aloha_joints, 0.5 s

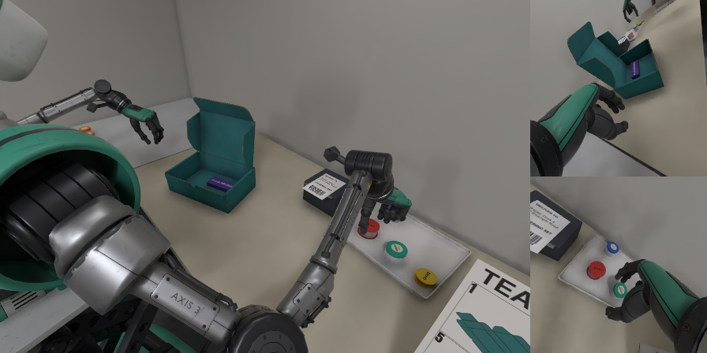R joints 15 55 15 99 42 -82 20, 496 -530 114, -5 0 -100, 91 -42 -5, 59, tips 15 10 124, 24 84 125, 7 84 125, -10 40 66, -21 40 59. L joints 43 58 -27 93 104 -72 -56, 521 258 123, 7 -20 -98, -34 92 -21, 23, tips 15 -28 125, 23 -65 126, 6 -66 126, -10 -40 66, -22 -39 60. Torso joints 221. Base. Camera -36 -558 576, 70 43 -57, 51 -86 -2
[0.755, 1.019, -0.470, 1.615, 1.817, -1.264, -0.970, 0.24, 0.015, -0.028, 0.125, 0.023, -0.065, 0.126, 0.006, -0.066, 0.126, -0.010, -0.040, 0.066, -0.022, -0.039, 0.060, 0.255, 0.959, 0.269, 1.720, 0.728, -1.428, 0.357, 0.61, 0.015, 0.010, 0.124, 0.024, 0.084, 0.125, 0.007, 0.084, 0.125, -0.010, 0.040, 0.066, -0.021, 0.040, 0.059, 0.221, 0.000, 0.000, 0.000]

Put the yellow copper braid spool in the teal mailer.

[0.756, 1.019, -0.470, 1.615, 1.817, -1.264, -0.969, 0.24, 0.015, -0.028, 0.125, 0.023, -0.066, 0.126, 0.006, -0.066, 0.126, -0.010, -0.041, 0.066, -0.021, -0.039, 0.060, 0.301, 0.983, 0.331, 1.345, 0.767, -1.216, 0.142, 0.61, 0.015, 0.011, 0.124, 0.024, 0.084, 0.125, 0.007, 0.084, 0.125, -0.010, 0.040, 0.065, -0.021, 0.040, 0.059, 0.221, 0.000, 0.000, 0.000]
